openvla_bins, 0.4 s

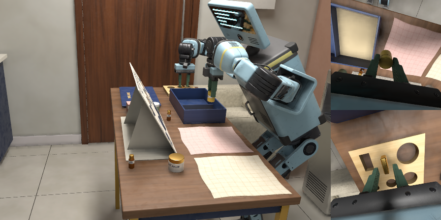R 107 -150 1929, -4 94 35, -98 4 -20, 34. L 203 -75 1437, -4 94 35, 18 35 -92, 31. Base. Camera 589, 4 -94 -35

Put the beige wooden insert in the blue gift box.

128 139 133 128 128 128 80 128 128 128 128 128 128 58 128 128 128
